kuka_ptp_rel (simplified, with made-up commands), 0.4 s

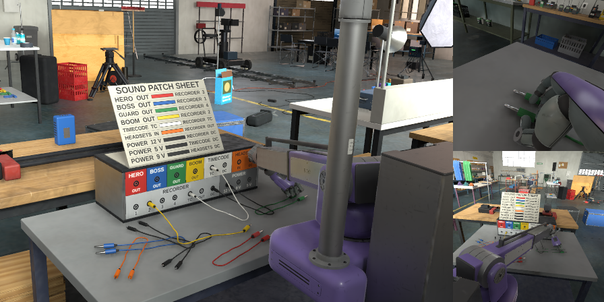R joints 17 78 316 -42 -96 156, 724 -372 18, 16 -46 -88, -95 -32 0, 9, tips 18 28 104, 17 68 105, 6 36 87, -8 31 79, -18 32 70. Torso joints 654. Base. Camera -752 900 751, 81 -52 -28, -53 -85 4

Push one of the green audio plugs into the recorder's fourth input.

PTP_REL {A1 0.02, A2 -0.41, A3 1.5, A4 0.02, A5 0.32, A6 0.26}
GRIP(8.7)
